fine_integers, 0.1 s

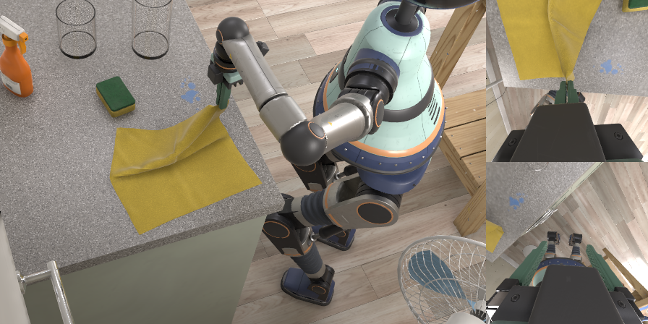R 383 -5 1155, 0 0 -100, 0 -100 0, 80. L 350 308 1040, -1 0 -100, 82 -58 -1, 2. Camera 61 1343 2359, 11 -56 -82, -91 -38 14
38301,-528,115514,-31407,22,-6,8000,34992,30808,103966,-27872,-14464,164,218

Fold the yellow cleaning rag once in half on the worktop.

38305,-529,115508,-31409,21,-7,8000,34502,30963,103960,-27938,-14345,87,0
